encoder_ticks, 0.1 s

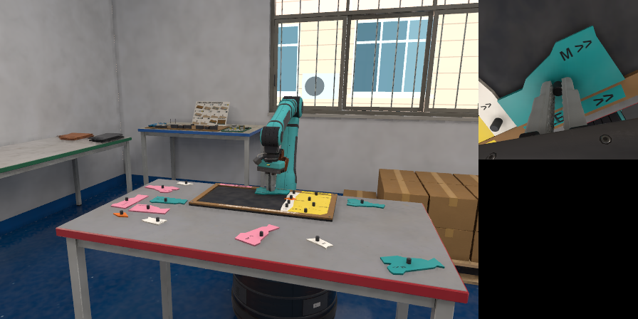R joints -1 -23 127 0 76 -163, 412 8 33, -1 0 -100, -28 -96 0, 11. Base. Camera 1852 340 477, -93 -31 -21, -31 95 0
2034,1784,3493,2049,2917,196,11,0,0,2048

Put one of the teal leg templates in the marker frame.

2032,1782,3499,2048,2913,198,0,0,0,2048
